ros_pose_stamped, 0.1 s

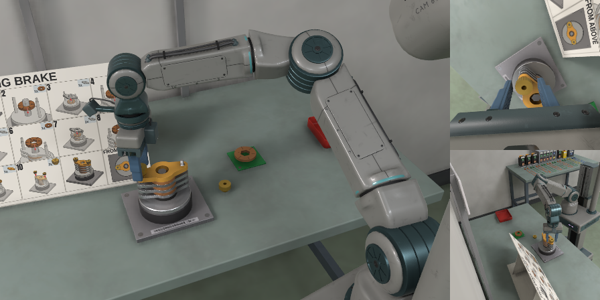R 548 273 989, 0 0 -100, 80 -60 0, 44. Camera -238 526 1657, 68 -40 -61, -52 -86 -1
pose: {position: {x: 0.5484, y: 0.2732, z: 0.9893}, orientation: {x: 0.893, y: 0.450, z: 0.000, w: 0.001}}
gripper: {position: 0.0439}

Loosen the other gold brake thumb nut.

pose: {position: {x: 0.5484, y: 0.2734, z: 0.9892}, orientation: {x: 0.937, y: 0.350, z: 0.000, w: 0.001}}
